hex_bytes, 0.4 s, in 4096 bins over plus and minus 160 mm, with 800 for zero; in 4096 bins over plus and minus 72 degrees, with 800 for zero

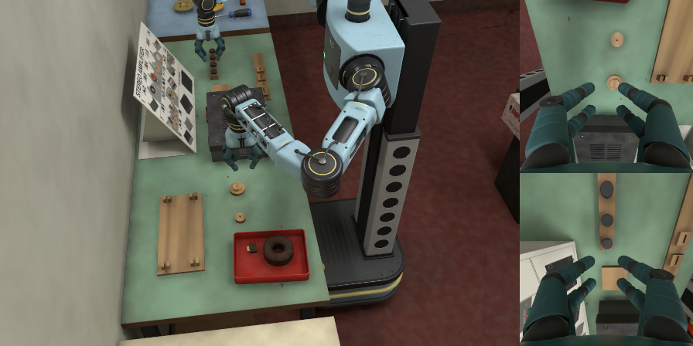R -224 1093 1634, 0 100 0, 99 0 11, 30, tips 18 -23 131, 19 23 131, -19 23 131, -19 -23 131. L -89 1055 1040, 0 100 0, -99 0 -11, 31, tips 19 23 131, 19 -23 131, -19 -24 131, -19 23 131. Base. Camera 2030, -3 73 68, 100 4 0

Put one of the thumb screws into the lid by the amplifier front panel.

8197F79BE7FE80092BBA78008008008008008008008008008008008007FF7FF7FF800800800B97800800800800800800800800800800800800800800800
